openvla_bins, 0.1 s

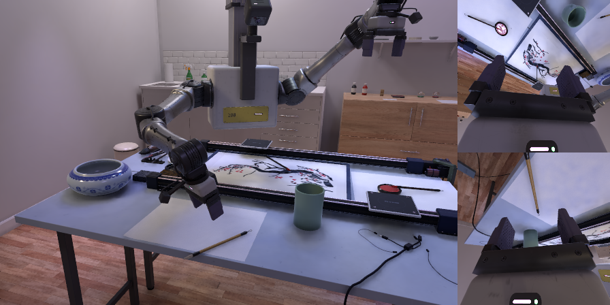R -60 155 920, 24 85 47, -61 -25 76, 79. L 484 -315 1019, 0 95 31, -98 6 -19, 94. Base. Camera 1333, 0 -95 -31

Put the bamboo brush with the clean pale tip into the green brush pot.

128 143 133 128 128 128 125 128 128 128 128 128 128 255 128 128 128
